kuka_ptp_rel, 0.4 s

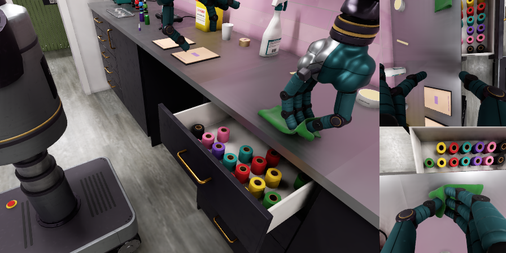R joints 54 64 51 56 -62 74 -97, 745 -649 250, 0 8 -100, 4 100 8, 8, tips 0 -17 229, 37 17 233, 0 19 234, -37 17 233. L joints -41 45 -17 113 -20 4 42, 685 -177 374, 39 -28 -87, -91 2 -41, 99, tips 0 65 232, 37 -164 207, 0 -62 235, -37 -164 207. Torso joints 215. Camera 179 -921 639, 43 67 -61, 85 -53 1

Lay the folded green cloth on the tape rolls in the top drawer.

R: PTP_REL {A1 2.09, A2 -4.72, A3 3.98, A4 5.28, A5 3.38, A6 3.35, A7 1.70}
R: GRIP(0.0)
R: SET_thumb({thumb_x 0.0, thumb_y 1.0, thumb_z -0.2})
R: SET_index({index_x 0.0, index_y -1.3, index_z 0.0})
R: SET_middle({middle_x 0.0, middle_y -1.6, middle_z -0.7})
R: SET_ring({ring_x 0.0, ring_y -1.5, ring_z 0.0})
L: PTP_REL {A1 0.05, A2 0.07, A3 0.03, A4 -0.03, A5 -0.01, A6 -0.04, A7 -0.02}
L: GRIP(99.3)
